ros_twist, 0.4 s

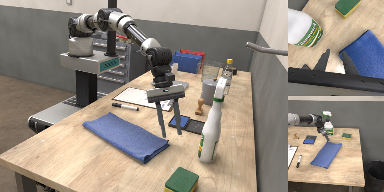R 417 698 54, 20 34 -92, 48 -85 -21, 44. Camera 1121 859 463, -87 -34 -36, -40 92 8

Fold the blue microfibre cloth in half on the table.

twist: {linear: {x: -0.016, y: -0.121, z: 0.151}, angular: {x: -0.35, y: 0.07, z: 0.53}}
gripper: {position: 0.091}
